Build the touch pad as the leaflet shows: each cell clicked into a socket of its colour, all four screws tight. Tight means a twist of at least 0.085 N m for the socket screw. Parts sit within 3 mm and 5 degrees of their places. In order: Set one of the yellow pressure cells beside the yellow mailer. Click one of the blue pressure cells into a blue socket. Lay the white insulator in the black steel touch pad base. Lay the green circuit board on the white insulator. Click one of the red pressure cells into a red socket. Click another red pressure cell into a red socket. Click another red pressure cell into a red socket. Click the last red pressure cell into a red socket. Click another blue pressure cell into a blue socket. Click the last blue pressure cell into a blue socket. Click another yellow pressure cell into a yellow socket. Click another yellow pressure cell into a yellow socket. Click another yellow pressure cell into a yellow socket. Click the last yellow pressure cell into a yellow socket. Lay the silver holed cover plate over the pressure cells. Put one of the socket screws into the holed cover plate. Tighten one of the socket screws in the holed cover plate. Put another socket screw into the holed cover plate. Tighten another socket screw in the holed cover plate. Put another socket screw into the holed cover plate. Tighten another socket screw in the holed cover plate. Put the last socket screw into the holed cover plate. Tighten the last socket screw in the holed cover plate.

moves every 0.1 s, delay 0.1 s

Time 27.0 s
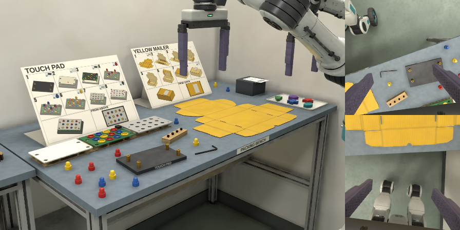C518 R617574603500600500584500554128e681526636 L522558530501600501415501447128e559509469

hold
B504500496
B514500487
B528499475
L499501504 B541499464
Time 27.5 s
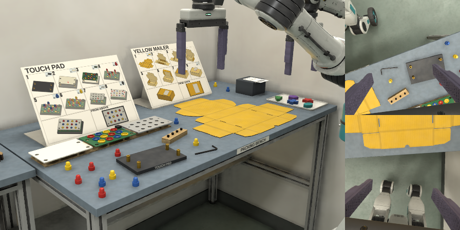C518 R617574607500600501586500552128e682526638 L521557537500600501414501449128e557509473

R500501503 B550498455
B557497449
B560497445
B560497445
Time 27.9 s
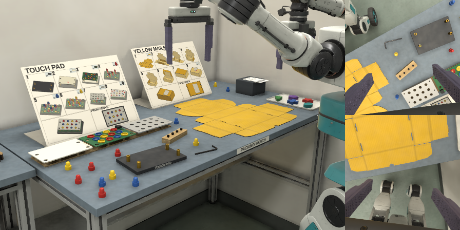C518 R619574639500600500593500537128e688526659 L512557586501600500407501464128e537509518

B556497449
B549498456
B539499464
B527499475
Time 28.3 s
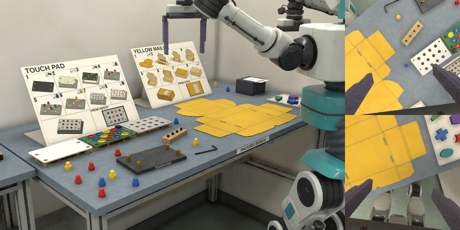C518 R624574665500600500597500524128e696526675 L511558627501600500403501477128e526509557

B513499487
R500499498 L500499497 B503500500
B500500512
B501500523
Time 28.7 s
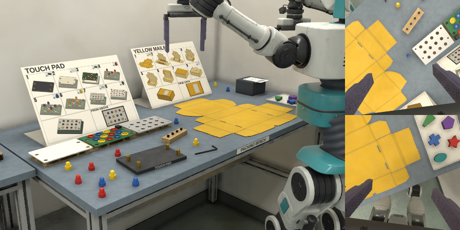C518 R625574668500600500597500523128e696526678 L511557631501600500402501478128e525509561

R499501501 L499501500 B503500533
B504501542
R499500499 B505501551
B506500560
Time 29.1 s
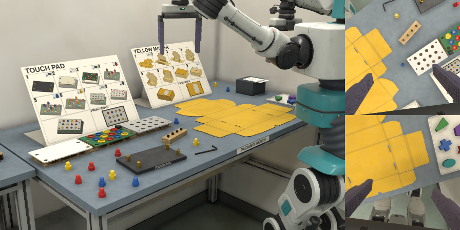C518 R613574665500600500594500535128e682526684 L505558614501600500406501466128e528510546

B506500567
R500500500 L500500499 B507500572
B507500575
B507501577
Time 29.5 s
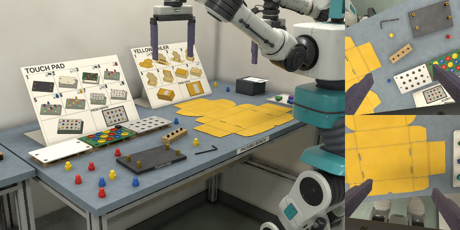C518 R597574659500600500586500552128e665526690 L500558588501600501414501449128e534510529

B506501577
B506500576
B506500574
B506501570
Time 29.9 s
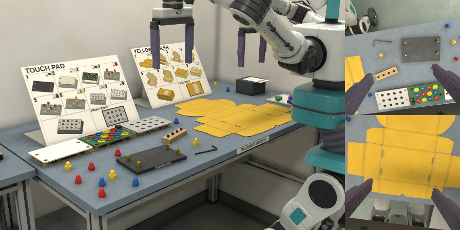C518 R576574645500600500569500572128e631526692 L502558552500600501430501428128e552510501

B506501564
L500500500 B505500556
B504500548
B503500539
